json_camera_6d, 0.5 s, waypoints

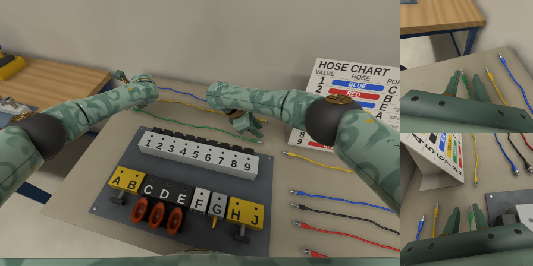R 208 -9 652, 70 49 51, -13 79 -59, 30. L -271 -128 744, -49 1 87, 72 -56 42, 30. Base. Head 0 53. Camera 583, 0 -60 -80
{"right": {"position": [0.208, -0.009, 0.652], "rotation": [0.699, -0.352, -0.623, -0.129, 0.795, -0.593], "gripper": 0.030}, "left": {"position": [-0.271, -0.128, 0.744], "rotation": [-0.491, -0.830, -0.264, 0.719, -0.557, 0.416], "gripper": 0.030}, "base": [0.000, 0.000, 0.000], "head": [-0.001, 0.928]}

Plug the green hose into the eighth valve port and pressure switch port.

{"right": {"position": [0.206, 0.005, 0.670], "rotation": [0.699, -0.350, -0.623, -0.129, 0.796, -0.592], "gripper": 0.031}, "left": {"position": [-0.275, -0.120, 0.769], "rotation": [-0.491, -0.830, -0.264, 0.718, -0.558, 0.416], "gripper": 0.036}, "base": [0.000, 0.000, 0.000], "head": [-0.002, 0.928]}
